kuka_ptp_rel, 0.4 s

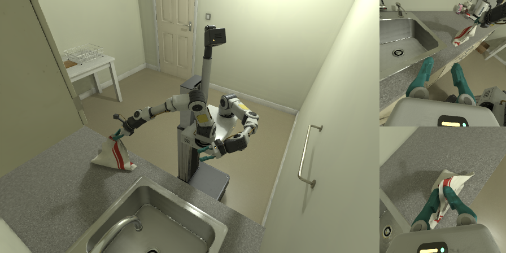R joints 84 20 -62 110 80 20 108, -320 -543 1083, -54 -59 -60, -74 67 0, 3. L joints -33 84 103 58 143 -59 -56, 155 -417 1113, -72 -60 -35, -65 76 4, 36. Torso joints 620. Camera 415 -995 1837, -38 66 -65, 85 52 3

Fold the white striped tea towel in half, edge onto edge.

R: PTP_REL {A1 -8.22, A2 1.81, A3 0.53, A4 0.43, A5 -0.10, A6 -8.73, A7 7.33}
R: GRIP(3.6)
L: PTP_REL {A1 0.03, A2 0.00, A3 0.01, A4 0.08, A5 0.00, A6 0.03, A7 0.02}
